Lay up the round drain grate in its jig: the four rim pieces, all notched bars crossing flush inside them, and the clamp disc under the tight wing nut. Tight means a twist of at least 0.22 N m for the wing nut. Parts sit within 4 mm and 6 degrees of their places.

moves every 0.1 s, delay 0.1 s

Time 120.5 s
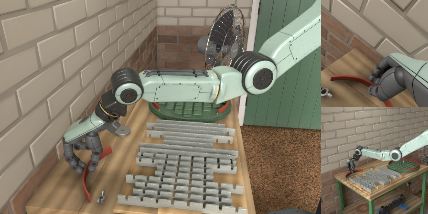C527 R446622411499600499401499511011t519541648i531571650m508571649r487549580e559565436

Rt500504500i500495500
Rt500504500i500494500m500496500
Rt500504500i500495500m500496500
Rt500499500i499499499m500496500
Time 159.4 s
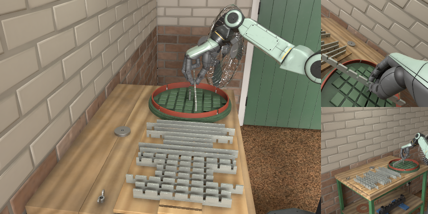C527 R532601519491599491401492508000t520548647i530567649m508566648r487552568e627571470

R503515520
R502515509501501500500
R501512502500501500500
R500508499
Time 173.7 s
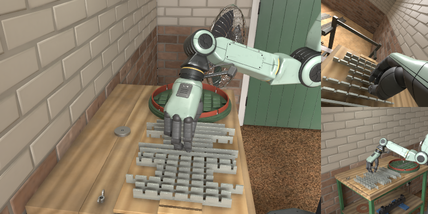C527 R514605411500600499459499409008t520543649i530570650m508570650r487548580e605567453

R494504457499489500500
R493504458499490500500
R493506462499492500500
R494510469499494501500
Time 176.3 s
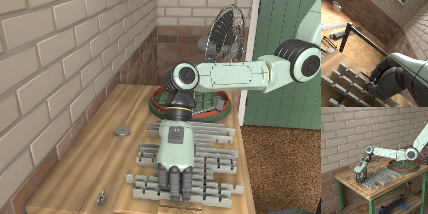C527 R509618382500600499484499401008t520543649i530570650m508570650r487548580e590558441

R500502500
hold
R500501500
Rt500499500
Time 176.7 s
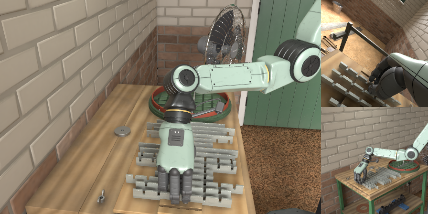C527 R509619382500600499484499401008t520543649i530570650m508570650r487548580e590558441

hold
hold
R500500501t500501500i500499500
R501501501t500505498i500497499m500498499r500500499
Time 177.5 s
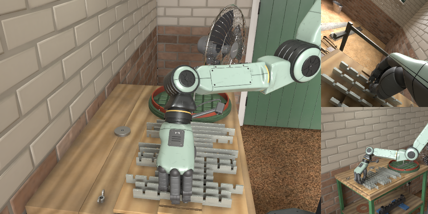C527 R509619382500600499484499401001t520548647i530568649m508568649r487549577e590558441

Rr500500497
Rr500500497
Rr500501497
Rr500501497
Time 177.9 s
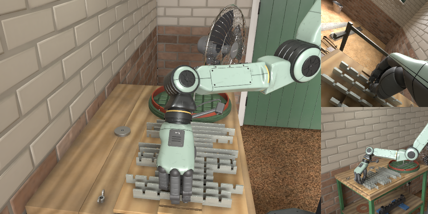C527 R509619382500600499484499401000t520549647i530567649m508567649r487549573e590558441

hold
Rr500501497
hold
hold
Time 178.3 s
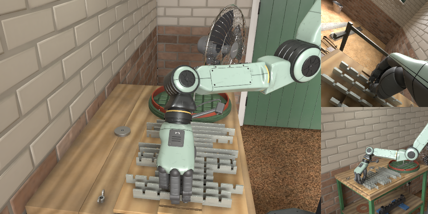C527 R509619382500600499484499401000t520549647i530567649m508567649r487550569e590558441

R500499500r500501499
R500498500
R500495501
R500493501
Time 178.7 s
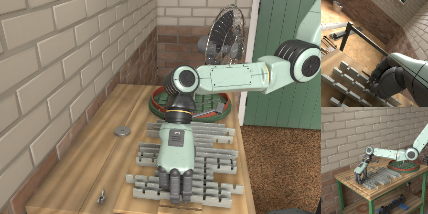C527 R509619382500600499484499401000t520548647i530567649m508567649r487551567e590558441

R500491501
R501490501
R500488501
R500486501
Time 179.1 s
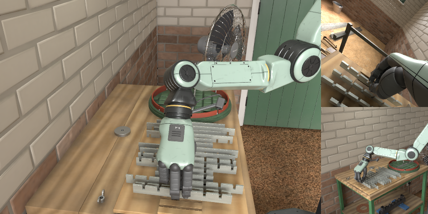C527 R509616382500600498484498401000t520548647i530567649m508567649r487551567e590559441

R500481506499501500500
R501479514500503500500
R501485528500508500500
R501491539500513499500
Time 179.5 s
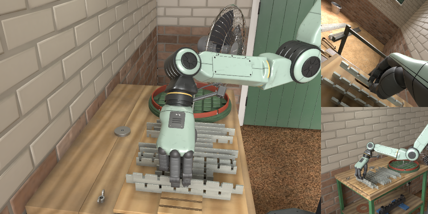C527 R509608385500600498482498402000t520548647i530567649m508567649r487551567e592560443

R501495544500515499500
R499496544500516500500
R498497543500516500500
R497498542500516500500
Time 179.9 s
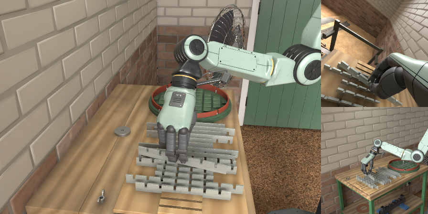C527 R509606404499600497461497408000t520548647i530567649m508567649r487551567e600564451

R497497541501516500500
R497496541501516500500
R497495542500516500500
R497497544500516500500
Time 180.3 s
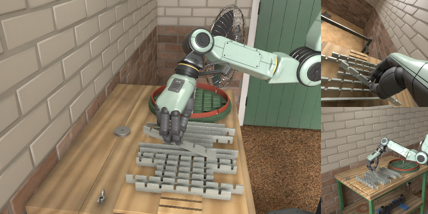C527 R508604422499600497439497421000t520548647i530567649m508567649r487551567e607567456

R498500546501516500500
R499502547501516500500
R497502545501515500500
R496502543501515500500
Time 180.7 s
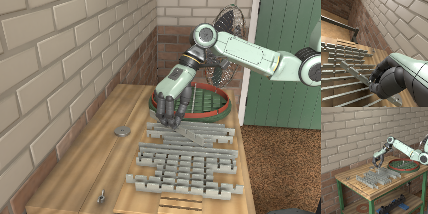C527 R507604442498600497422497438000t520548647i530567649m508567649r487551567e612569460

R496501543501515500500
R496500543501515501500
R495499544501515501500
R494499544500516500500
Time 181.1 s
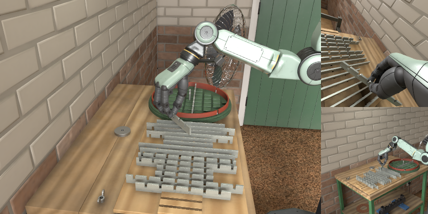C527 R506605459498600498411497455000t520548647i530567649m508567649r487551567e614569464

R493499545500516500500
R493500546501515500500
R494501545501514500500
R495502544501514500500t501517493i499491497
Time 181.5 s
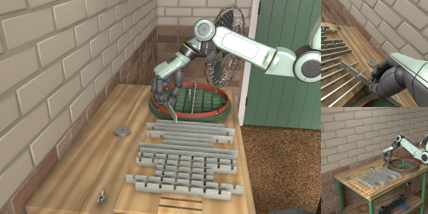C527 R503605482497600498402496481000t520548647i530567649m508567649r487551567e612569467

R497501544501513501500
R500500544501512501500
R503500543501511500500
R504500541501510500500
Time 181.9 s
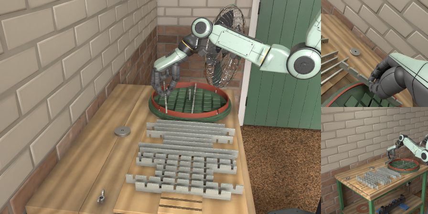C527 R502606502496600499400496500000t520549647i530567649m508567649r487551567e610568472

R505499538501508500500
R506500533501506500500
R504503524501504500500
R503507515
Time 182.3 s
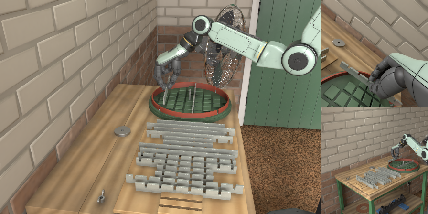C527 R505606519496600500401496513000t520549647i530567649m508567649r487551567e609566477

R502509507501501500500
R501508502
R500505500
hold
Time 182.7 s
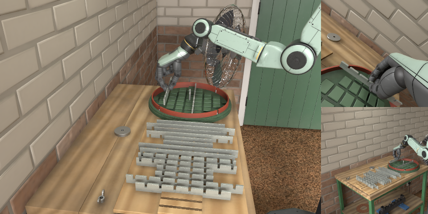C527 R506610523497600500401497515000t520549647i530567649m508567649r487551567e609566478

hold
hold
hold
R500500501500500501500
hold
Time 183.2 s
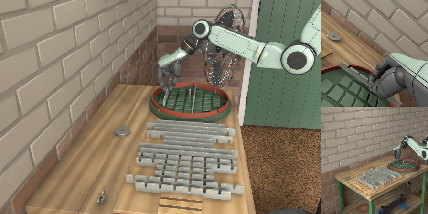C527 R505610523496600501401496515000t520549647i530567649m508567649r487551567e609566478

R501501500499500502500
R501501500
R501501500500500502500
R500501501
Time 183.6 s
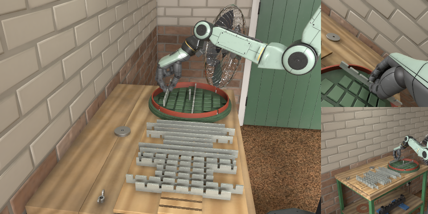C527 R505611524494600500401494515000t520549647i530567649m508567649r487551567e610567478

R500501501500500501500
R500500500
R501500499500500501500
hold
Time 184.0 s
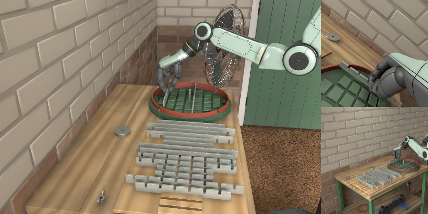C527 R505612524492600500401492515000t520549647i530567649m508567649r487551567e611567477

R501499500
hold
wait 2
R500500500500501500500
hold
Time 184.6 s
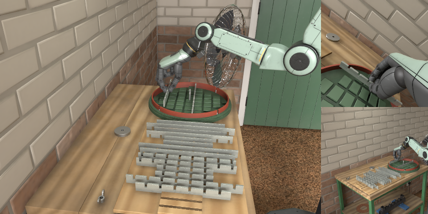C527 R506612524492600500401492515000t520549647i530567649m508567649r487551567e611567477

R500501500
R500501500
R500502500
R500504499
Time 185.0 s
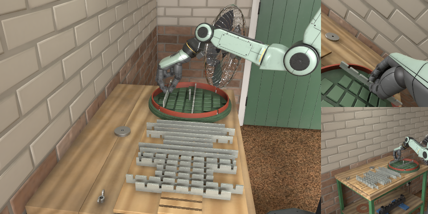C527 R505612524492600500402492516000t520549647i530567649m508567649r487551567e611567477

R501504499
R500503499
R500502499
R500501500
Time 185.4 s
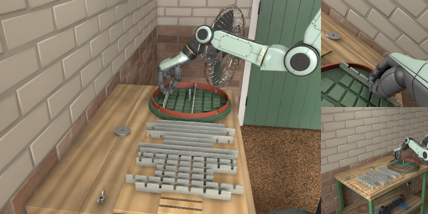C527 R506614523492600500402492516000t520549647i530567649m508567649r487551567e612567477

R500501500
hold
R501500499
R501501500
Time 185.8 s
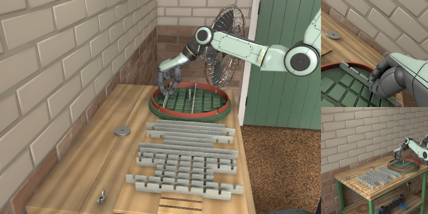C527 R505615523492600500402492516000t520549647i530567649m508567649r487551567e612567477

hold
R500499500
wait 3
R500500500
R499502500
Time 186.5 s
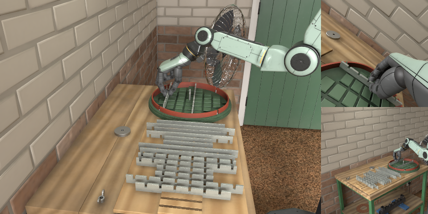C527 R506616523492600500402492516000t520549647i530567649m508567649r487551567e612567477

R499502500
R500502500
R500501500
R500502499
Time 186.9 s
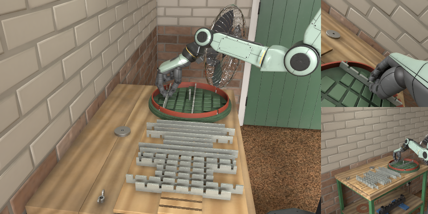C527 R505617523492600500402492516000t519549647i530567649m508567649r487551567e612567477

hold
R500501500
R500501501
R500501501
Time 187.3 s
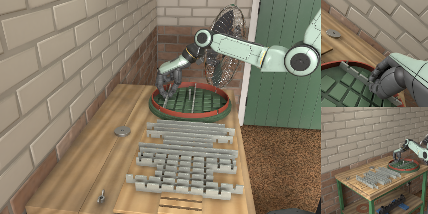C527 R505618523492600500402492516000t519549647i530567649m508567649r487551567e612567477

R500501500
hold
R500500500t501516494i498490496
hold
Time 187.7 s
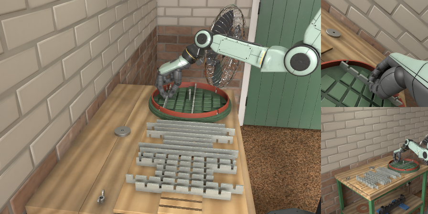C527 R505618524492600500402492516000t519549647i530567649m508567649r487551567e612567477

hold
R500501500t500508497i499495498m500495498
Rt500501500i501500500m500499500
Rt500499500i500501500m500501500
Ri500501500
